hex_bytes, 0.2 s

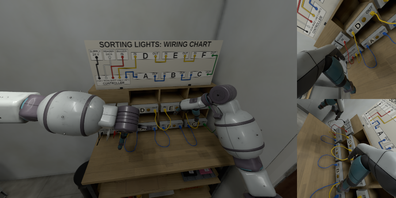R 226 411 534, 8 93 36, -91 -8 41, 73, tips 21 -6 153, 21 121 155, 9 54 93. L -156 453 421, -32 95 1, 26 10 -96, 75, tips 21 6 154, 21 -123 155, 8 -55 93. Base. Head 0 29. Camera 694, 0 48 88, 100 0 0

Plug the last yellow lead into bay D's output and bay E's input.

8416957E98577FB8E44A88007C57ED7FF8407E88008008006D68158AB7FC7FB7E74A87FF8377EE7FF7BF7ED800800800800800800800800
